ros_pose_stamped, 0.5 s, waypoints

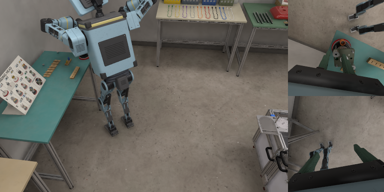R 330 -332 992, 0 1 -100, 0 -100 -1, 110. L 400 80 961, 1 0 -100, -87 50 0, 36. Base. Camera -1572 639 2107, 61 -38 -70, -55 -84 -2
right_pose: {position: {x: 0.3295, y: -0.3317, z: 0.9924}, orientation: {x: -1.000, y: 0.000, z: 0.002, w: 0.006}}
right_gripper: {position: 0.1100}
left_pose: {position: {x: 0.4004, y: 0.0804, z: 0.9615}, orientation: {x: -0.500, y: 0.866, z: 0.001, w: 0.004}}
left_gripper: {position: 0.0358}
base: {forward: 0.0000, left: 0.0000, turn_left: 0.000}

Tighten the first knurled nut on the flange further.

right_pose: {position: {x: 0.3297, y: -0.3317, z: 0.9922}, orientation: {x: -1.000, y: 0.000, z: 0.002, w: 0.006}}
left_pose: {position: {x: 0.3999, y: 0.0802, z: 0.9473}, orientation: {x: -0.500, y: 0.866, z: -0.001, w: -0.003}}
